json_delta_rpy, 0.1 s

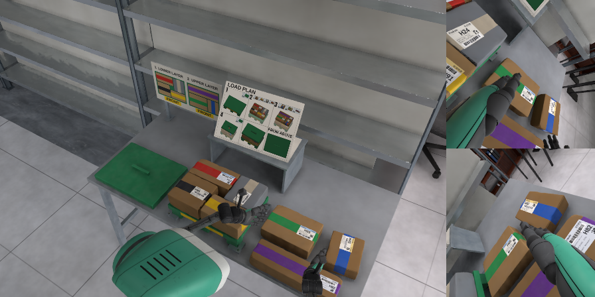R 600 -41 193, 28 92 -28, 78 -38 -50, 28, tips 56 104 74, 26 141 100, 4 153 102, -18 145 98, -40 123 85. L 574 116 261, 45 -84 -32, -60 -54 59, 30, tips 56 -104 74, 26 -144 96, 4 -153 102, -18 -142 102, -40 -123 85. Base. Camera -209 -492 1643, 47 54 -70, 73 -68 -3

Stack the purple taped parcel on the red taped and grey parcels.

{"right": {"position": {"x": -2.3, "y": -19.4, "z": -3.6}, "rotation": {"roll": 0.0, "pitch": 0.0, "yaw": 0.8}}, "left": {"position": {"x": -10.1, "y": -0.4, "z": -11.8}, "rotation": {"roll": 0.0, "pitch": -0.9, "yaw": 1.0}}}
